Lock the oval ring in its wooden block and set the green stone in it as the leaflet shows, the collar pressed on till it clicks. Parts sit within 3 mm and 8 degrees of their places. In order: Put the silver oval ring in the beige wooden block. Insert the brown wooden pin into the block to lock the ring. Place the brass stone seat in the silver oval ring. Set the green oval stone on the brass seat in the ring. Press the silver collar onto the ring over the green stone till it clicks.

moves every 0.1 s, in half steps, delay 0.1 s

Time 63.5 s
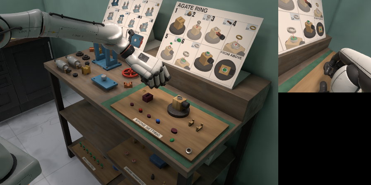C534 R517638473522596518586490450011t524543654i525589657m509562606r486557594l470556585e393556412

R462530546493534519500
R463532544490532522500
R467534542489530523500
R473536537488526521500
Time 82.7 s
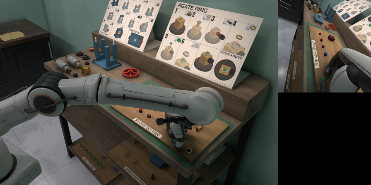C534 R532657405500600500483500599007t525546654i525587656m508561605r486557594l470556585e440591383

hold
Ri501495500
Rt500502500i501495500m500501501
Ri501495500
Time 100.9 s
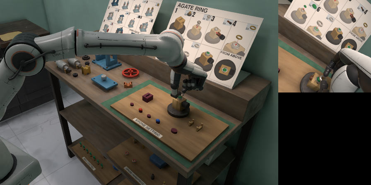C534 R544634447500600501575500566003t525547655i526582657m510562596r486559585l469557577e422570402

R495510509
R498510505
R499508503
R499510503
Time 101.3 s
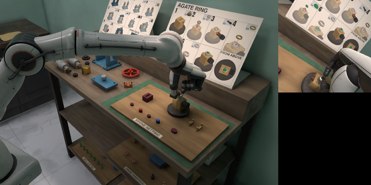C534 R543636448500600501574499567003t525547655i526582657m510562596r486559585l469557577e421570402

R499508503
R499508503
R499508503
R499508503
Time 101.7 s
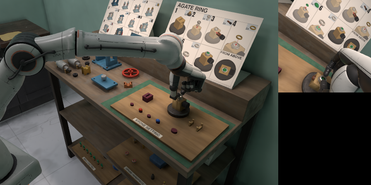C534 R543637448500600501574499567003t525547655i526582657m510562596r486559585l469557577e421570402

R499508503
R499508503
R499508503
R499508503
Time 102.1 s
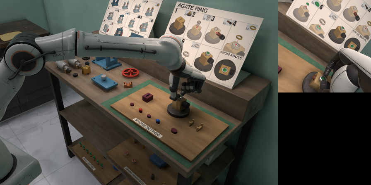C534 R543638448500600501574499567003t525547655i526582657m510562596r486559585l469557577e421570402

R499508503
R499508503
R499510503
R499512503t501504498
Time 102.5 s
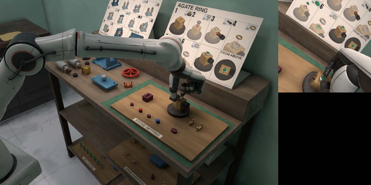C534 R543639448500600501574499567003t525547655i526582656m510562596r486559585l469557577e421570402

R499512503m500500499r500500499l501500499
R499502503t501505498i501496499m500500498r500501498
Rt501505499m500501496r500501497l500501498
Rl500501498
Rr500501498l500501498
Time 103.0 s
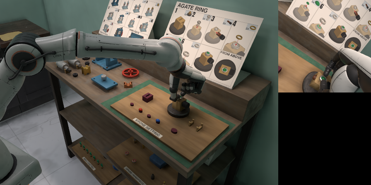C534 R544639448500600501574499567004t525547655i526582657m510563594r486560584l470558576e422570402

Rm500500499
hold
Rt501505498m500500498r500500499l501500499
R499502503r500501498
R499500503m500500498l500501499
R499498503t500504498i500497498
R499496503t501503499i500498499m500500502r499499501l501500501
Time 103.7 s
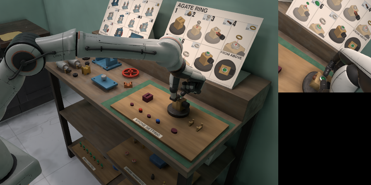C534 R544639448500600501574499567004t525548655i526582657m510563590r486561581l469559573e422570402

Rm499499504r500498503l501498503
R499502503m499499505r500498504
R499504503l501499503
hold
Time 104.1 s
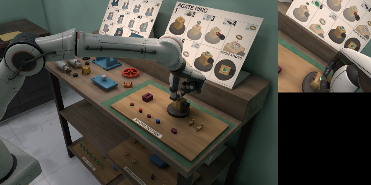C534 R543638448500600501574499567003t525548655i526582657m509562593r486559583l469558575e421570402

hold
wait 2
Rt500502499
Rt500501500i500499500
Rt500499500i500501500
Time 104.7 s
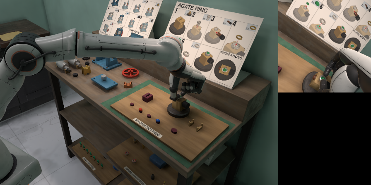C534 R543638448500600501574499567003t525548655i526582657m509562595r486559585l470558577e421570402

Rt500498500i500502500
Rt500497500i500503500
Rt500494500i499507500m500500503r500500503l500499502
Rt499490501i498511500r500498504l501498504
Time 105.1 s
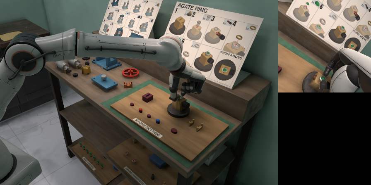C534 R543638448500600501574499567005t525546655i526584657m509562595r486559585l470558577e421570402

Rt499492500m500500503r500497505l501498504
Rt499496499i499506499m500500507r500498505l501498504
Rm500500507r500500503l500500503
Rm500500506r500500503
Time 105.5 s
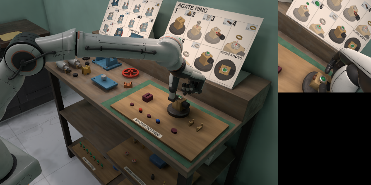C534 R543638448500600501574499567019t524538655i524595657m509562599r486556590l470555581e421570402

Rr500501502l500501502
R499500503
R499492503i500499500
R496482502
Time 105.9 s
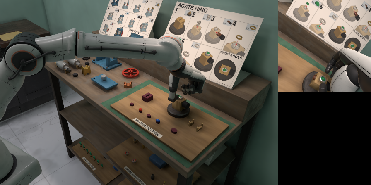C534 R543638448500600501574499567020t524538654i524596656m509562605r486557593l470556584e421570402

R494472501502504495500
R490464498505508491500
R482456495507512486500
R474452492509518481500
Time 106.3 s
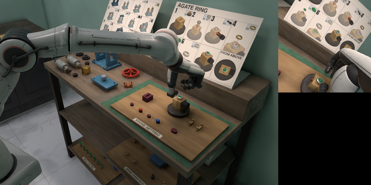C534 R542631447505600503577494564019t524538654i524596656m509562605r486557593l470556585e417566401

R467450491510520478500
R464456490510520480500
R467468491509518482500
R472478493507514486500
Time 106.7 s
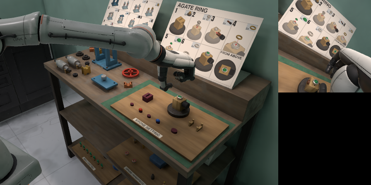C534 R536620445521597509583477551019t524538654i524596656m509562605r486557593l470556585e400555398

R479486497504510489500
R487492500501506493500
hold
R497502504
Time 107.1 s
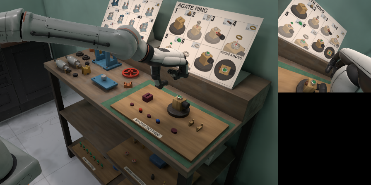C534 R533617443529595511584469544019t524538654i524596656m509562605r486557593l470556585e390551396

hold
R499502503
R499502503500500500500
hold
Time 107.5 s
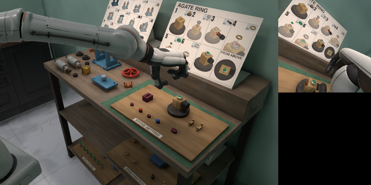C534 R533617443529595511584469544019t524538654i524596656m509562605r486557593l470556585e389551396

hold
hold
hold
hold
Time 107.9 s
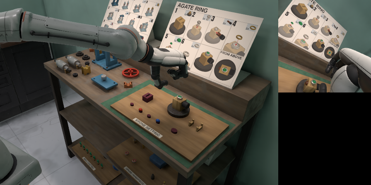C534 R533617443529595511584469544019t524538654i524596656m509562605r486557593l470556585e389551396

hold
hold
hold
hold
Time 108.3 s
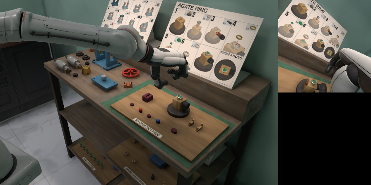C534 R533617443529595511584469544019t524538654i524596656m509562605r486557593l470556585e389551396

done
